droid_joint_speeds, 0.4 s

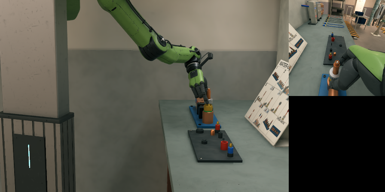R joints 15 35 63 -112 167, 331 -556 113, 1 -44 -90, -100 -4 0, 26, tips 15 18 124, 15 75 126, 7 43 73, -10 40 65. Torso joints 914. Base. Camera -1621 -939 560, 92 31 -22, 32 -95 1

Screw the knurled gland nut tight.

[-0.16, 0.03, 0.24, 0.04, -0.16, 0.72, 0.000, 0.000, 0.000, 0.000, 0.000, 0.000, 0.000, 0.000, 0.000, 0.000, 0.000, 0.000, 0.000, 0.000, 0.000, 0.000]
